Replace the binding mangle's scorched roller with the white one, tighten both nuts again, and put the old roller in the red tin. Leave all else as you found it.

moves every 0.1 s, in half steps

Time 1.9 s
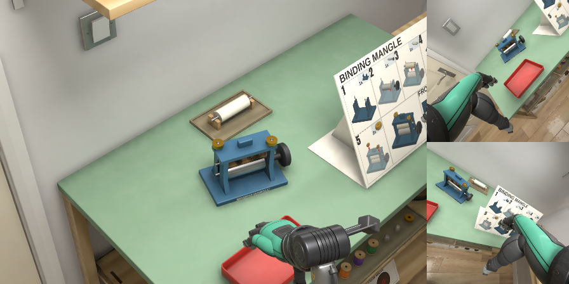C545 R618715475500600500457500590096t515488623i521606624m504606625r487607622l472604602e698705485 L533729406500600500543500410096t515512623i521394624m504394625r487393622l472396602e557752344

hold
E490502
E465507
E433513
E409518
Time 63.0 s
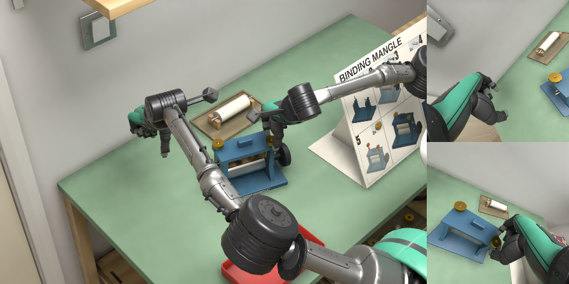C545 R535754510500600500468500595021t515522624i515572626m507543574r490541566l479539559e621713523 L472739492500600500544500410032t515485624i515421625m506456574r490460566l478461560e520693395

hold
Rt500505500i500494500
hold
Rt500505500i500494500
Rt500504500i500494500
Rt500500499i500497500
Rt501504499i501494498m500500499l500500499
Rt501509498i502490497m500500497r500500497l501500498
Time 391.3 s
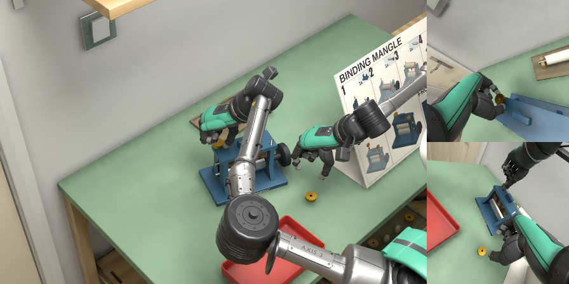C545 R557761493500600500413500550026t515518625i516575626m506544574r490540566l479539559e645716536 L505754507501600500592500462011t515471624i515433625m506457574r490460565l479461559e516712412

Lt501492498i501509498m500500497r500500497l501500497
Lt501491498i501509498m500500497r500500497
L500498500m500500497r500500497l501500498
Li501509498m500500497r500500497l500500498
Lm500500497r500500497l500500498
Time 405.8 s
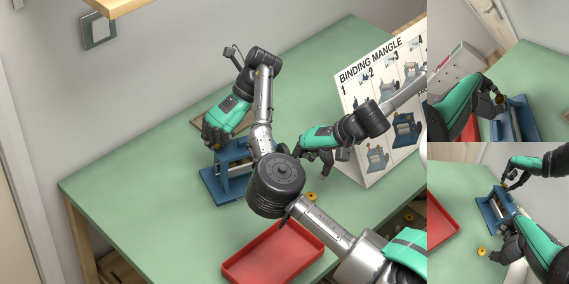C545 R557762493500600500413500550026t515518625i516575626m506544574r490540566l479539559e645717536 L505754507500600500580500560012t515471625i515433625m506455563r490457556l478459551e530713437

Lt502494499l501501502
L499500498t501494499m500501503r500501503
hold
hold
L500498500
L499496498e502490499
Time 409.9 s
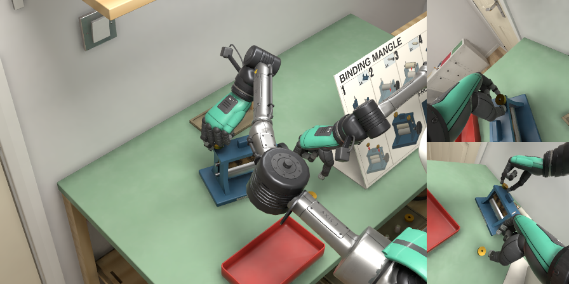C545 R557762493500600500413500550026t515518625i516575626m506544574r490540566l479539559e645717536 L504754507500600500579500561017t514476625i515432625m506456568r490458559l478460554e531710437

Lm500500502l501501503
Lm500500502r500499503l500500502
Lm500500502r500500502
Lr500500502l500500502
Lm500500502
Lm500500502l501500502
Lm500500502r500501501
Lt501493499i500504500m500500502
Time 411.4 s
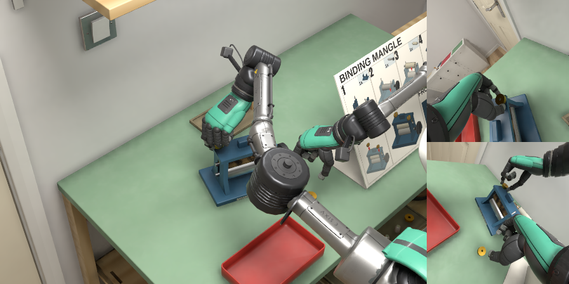C545 R557762493500600500413500550026t515518625i516575626m506544574r490540566l479539559e645717536 L505754507500600500579500561011t515471624i515435625m507456571r490460563l479461557e531710437

Lm500500497r500500497l501499498
Lm500500497l500500498
Lm500500497r500500497l500500498
Lm500500497l500500498
Lm500500497r500499497l500499498
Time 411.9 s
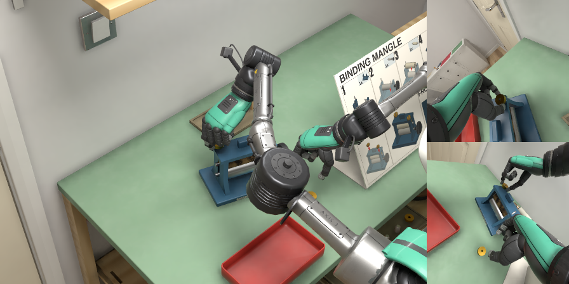C545 R557762493500600500413500550026t515518625i516575626m506544574r490540566l479539559e645717536 L504754507500600500579500561011t514471624i515435625m507456567r490460560l479460554e531710437

hold
Lm500499497r500499498l500499498
hold
hold
Lr500499499l500499499
hold
hold
Lr499498499
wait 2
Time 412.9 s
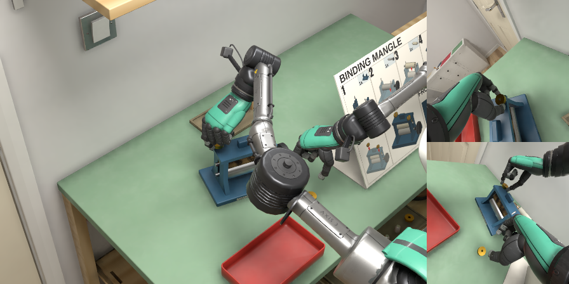C545 R557762493500600500413500550026t515518625i516575626m506544574r490540566l479539559e645717536 L504754507500600500579500561012t514471624i515435625m507455563r490457556l478458551e531710437

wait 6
Lt501493499i501506499
Lt500499500i500501500
Lt500501500i500499500
Lt500502500i500499500
Lt500502500i500498500
Lt500502500i500497500
Lt500502500
Lt500503500m500501505r500501502l500501501
Lt501502500m500501506r500502506l501502505
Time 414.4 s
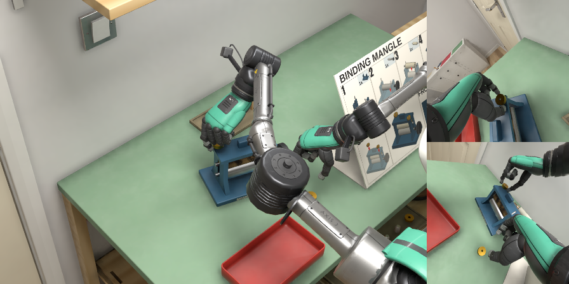C545 R557762493500600500413500550026t515518625i516575626m506544574r490540566l479539559e645717536 L504754507500600500579500561018t514476625i515430625m507456564r490457556l478458551e531710437

Lm500500506r500502504l500502504
Lm499500506r500501506l501502505
Lm499500505r500501505l501501504
Lm500501503r500501505l501501504
Lm500500502r500500502l500500502
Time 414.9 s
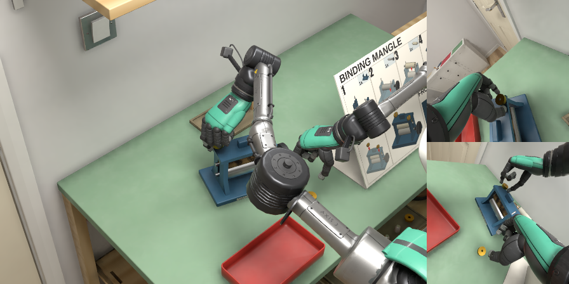C545 R557762493500600500413500550026t515518625i516575626m506544574r490540566l479539559e645717536 L504754507500600500579500561019t515477625i515430625m506457573r490460565l479461558e531710437

Lr500500501l500500501
hold
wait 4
L500500500500510500500
L500500500500532500500
L500498500500548500500
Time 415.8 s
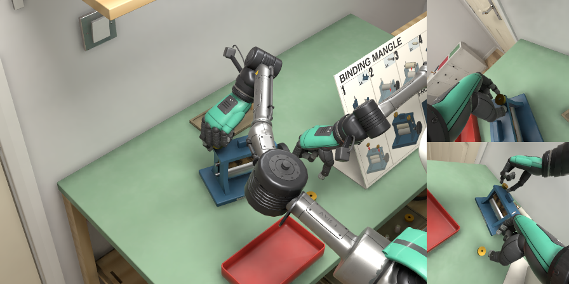C545 R557762493500600500413500550026t515518625i516575626m506544574r490540566l479539559e645717536 L504754507500600500585500553019t515477625i515430625m506457574r490460566l479461559e529709435

L501498497500554500500
L501498497500556500500
L500500500500560500500
L500500500500564500500
L500498500502564499500
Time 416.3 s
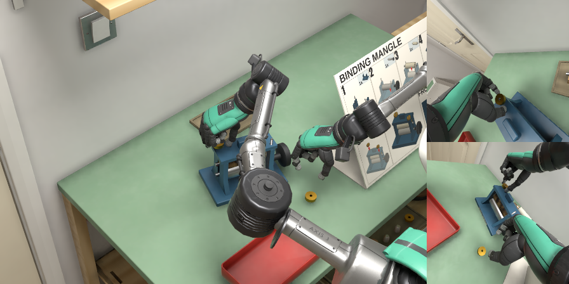C545 R557762493500600500413500550026t515518625i516575626m506544574r490540566l479539559e645717536 L504754507500600499600500502019t515477625i515430625m506457574r490460566l479461559e521709422

L502498499502562499500
L502500499500562500500
L499500498500564500500
L499498498502564499500
L499498498502562499500
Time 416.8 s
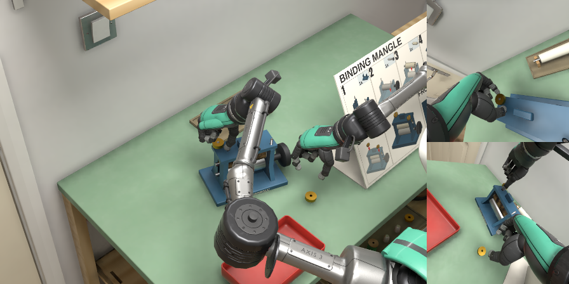C545 R557762493500600500413500550026t515518625i516575626m506544574r490540566l479539559e645717536 L504754507500600500584500446019t515477625i515430625m506457574r490460566l479461559e515712408

L500500500500562500500
L500500500500564500500
L500500500502564499500
L499500498502562499500
L499498498500562500500
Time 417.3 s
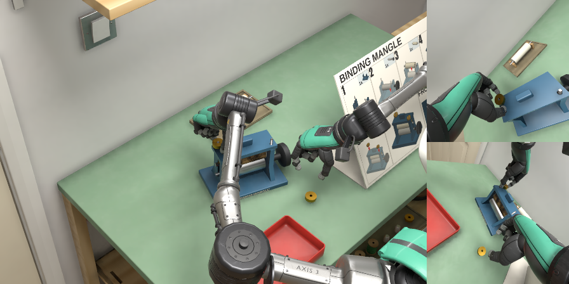C545 R557762493500600500413500550026t515518625i516575626m506544574r490540566l479539559e645717536 L505754507500600500541500409019t515477625i515430625m506457574r490460566l479461559e513718400

L500498500500564500500
L500500500500564500500
L500500500500564500500
L500500500500564500500
L500500500500562500500
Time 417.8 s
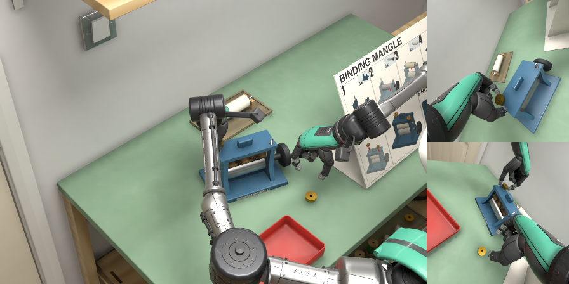C545 R557762493500600500413500550026t515518625i516575626m506544574r490540566l479539559e645717536 L505754507499600500490500400019t515477625i515430625m506457574r490460566l479461559e513723403

L500500500500562500500
L500500500500562500500
L500500500500558500500
L500498500500550500500
L500498500500546500500
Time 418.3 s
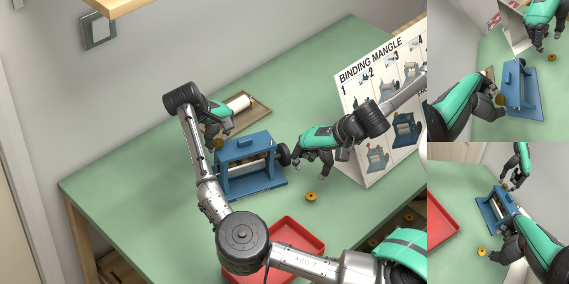C545 R557762493500600500413500550026t515518625i516575626m506544574r490540566l479539559e645717536 L504753507500600501437500422019t515477625i515430625m506457574r490460566l479461559e516725415

L502500499500546500500
L502500499500534500500
hold
hold
hold
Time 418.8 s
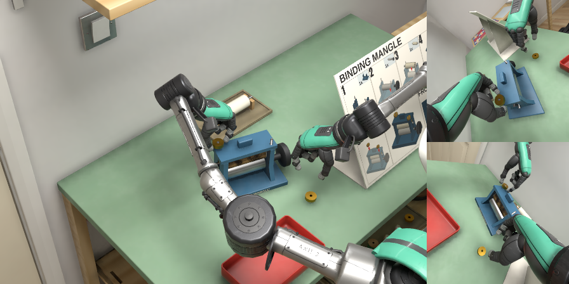C545 R557762493500600500413500550026t515518625i516575626m506544574r490540566l479539559e645717536 L505754507500600501421501439019t515477625i515430625m506457574r490460566l479461559e519724423

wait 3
Lt500495500i500504500
Lt500494500i500505500
Li500505500
Lt500499500i500505500
Lt500497499i500503499
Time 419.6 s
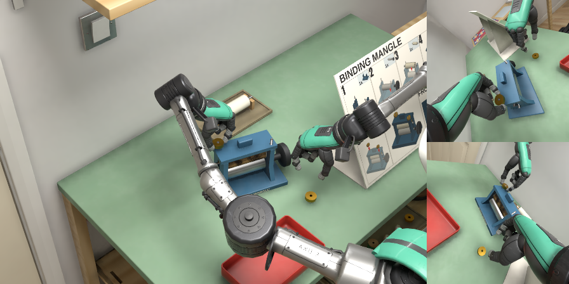C545 R557762493500600500413500550026t515518625i516575626m506544574r490540566l479539559e645717536 L505754507500600501421500439013t515473625i515434626m506457574r490460566l479461559e519724423

Lt501493498i501507498m500500499r500500499l500500499
Lt501488497i502511497m500500497r500500497l501500497
Lt501488497
Lt501488497i501511497m500500497r500500497l501499497
Lm500500497r500500497l500500497
Lm500500497l500500498
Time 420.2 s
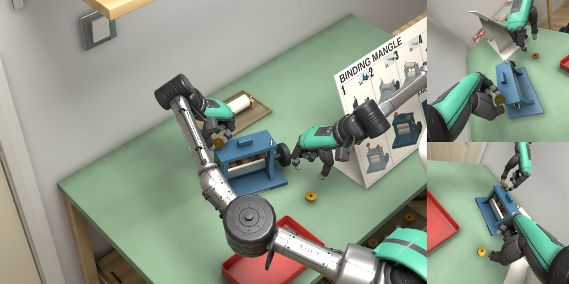C545 R557762493500600500413500550026t515518625i516575626m506544574r490540566l479539559e645717536 L505754507500600500421500439011t515471624i515435625m506456570r490460562l479461555e519724423

Lm500500497r500500497l500500498
hold
Lm500500497r500499497l500499498
hold
Lm500500497r500499498
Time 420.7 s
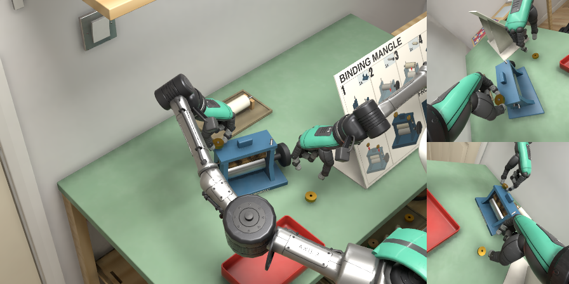C545 R557762493500600500413500550026t515518625i516575626m506544574r490540566l479539559e645717536 L505754507500600501421500439011t515471624i515435625m506456565r490459558l479460552e519724423

Lm500499498r500499498l500499499
hold
hold
Lm500499499r500498499l500499499
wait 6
L500498500500496500500
L500498500500486500500
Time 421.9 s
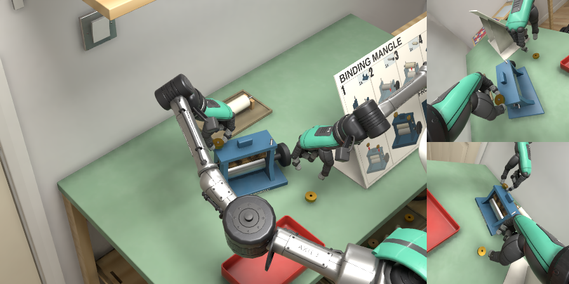C545 R557762493500600500413500550026t515518625i516575626m506544574r490540566l479539559e645717536 L505754507500600500422500437012t515471624i515435625m507455563r490457556l478458550e519724422

L500498500500474500500
L502498499500468500500
L502498499500468500500
L500498500500468500500
L500498500500468500500
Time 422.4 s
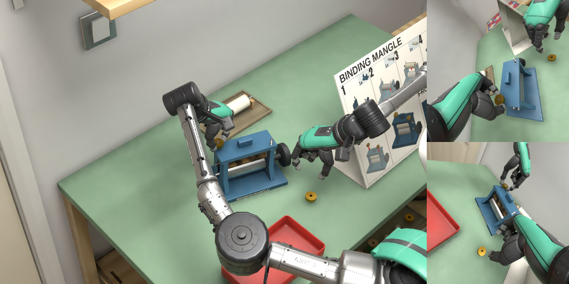C545 R557762493500600500413500550026t515518625i516575626m506544574r490540566l479539559e645717536 L505754507500600500443500418012t515471624i515435625m507455563r490457556l478458550e515726414

L500498500501468502500
L500498500501468502500
L500498500500468500500
L499498498500468500500
L499498498500468500500
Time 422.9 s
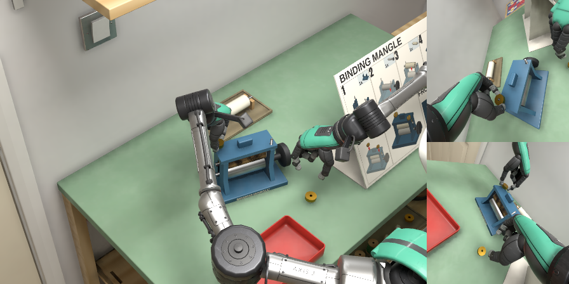C545 R557762493500600500413500550026t515518625i516575626m506544574r490540566l479539559e645717536 L505754507499600500469500405012t515471624i515435625m507455563r490457556l478458550e513726407

L500498500500468500500
L500498500500470500500
L499498498500470500500
L501498497500468500500
L502500499500468500500
